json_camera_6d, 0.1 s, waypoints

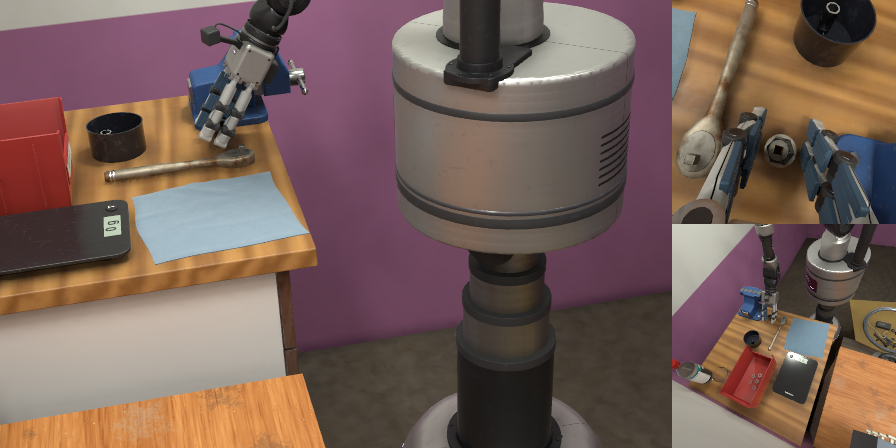R -202 -164 1771, -47 82 32, -22 -46 86, 46. Camera 731, -6 -88 -48
{"arm": {"position": [-0.202, -0.164, 1.771], "rotation": [-0.852, -0.338, -0.400, -0.222, -0.460, 0.860], "gripper": 0.046}}

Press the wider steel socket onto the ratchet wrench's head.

{"arm": {"position": [-0.202, -0.163, 1.769], "rotation": [-0.851, -0.329, -0.410, -0.235, -0.459, 0.857], "gripper": 0.006}}
